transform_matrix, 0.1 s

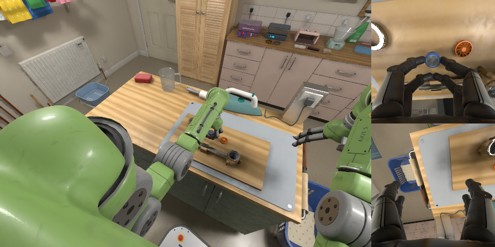R 611 -168 235, 1 1 -100, 0 100 1, 126, tips 18 -74 147, 18 74 147, -18 74 147, -18 -74 147. L 562 233 62, 0 0 -100, 5 -100 0, 26, tips 18 20 146, 18 -22 146, -18 -7 141, -18 7 141. Base. Camera 98 47 725, 52 39 -76, 60 -80 0
right matrix: -1.000 0.001 0.010 0.611 0.001 1.000 0.010 -0.168 -0.010 0.010 -1.000 0.235; gripper: 0.126; thumb: 0.018 -0.074 0.147; index: 0.018 0.074 0.147; middle: -0.018 0.074 0.147; ring: -0.018 -0.074 0.147
left matrix: 0.998 0.055 0.003 0.562 0.055 -0.998 0.002 0.233 0.003 -0.001 -1.000 0.062; gripper: 0.026; thumb: 0.018 0.020 0.146; index: 0.018 -0.022 0.146; middle: -0.018 -0.007 0.141; ring: -0.018 0.007 0.141
base: 0.000 0.000 0.000

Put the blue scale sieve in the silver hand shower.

right matrix: -1.000 0.001 0.011 0.610 0.001 1.000 0.010 -0.168 -0.011 0.010 -1.000 0.235
left matrix: 0.999 0.055 -0.002 0.547 0.055 -0.999 0.001 0.194 -0.002 -0.001 -1.000 0.082; gripper: 0.012; thumb: 0.018 0.011 0.144; index: 0.018 -0.009 0.143; middle: -0.018 -0.010 0.143; ring: -0.018 0.010 0.143
